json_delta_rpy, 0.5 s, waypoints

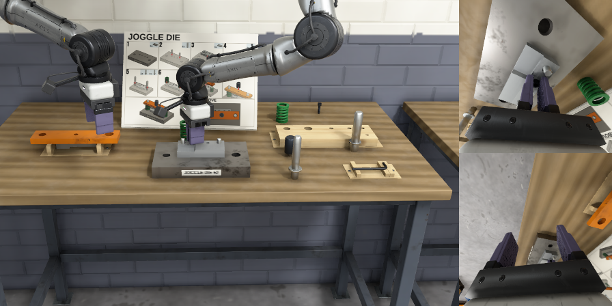R 55 -224 174, -1 -1 -100, -98 -18 1, 70. L -17 23 70, 0 0 -100, -100 -7 0, 12. Base. Camera 1181 -301 636, -85 30 -44, 32 95 2

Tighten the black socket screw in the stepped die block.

{"right": {"position": {"x": 0.0, "y": 0.4, "z": 0.1}}, "left": {"position": {"x": -0.1, "y": 0.2, "z": 0.0}, "rotation": {"roll": -0.1, "pitch": 0.0, "yaw": -5.6}, "grip": 0.00}, "base": {"forward": 0.0, "left": -0.2, "turn_left": 0.0}}
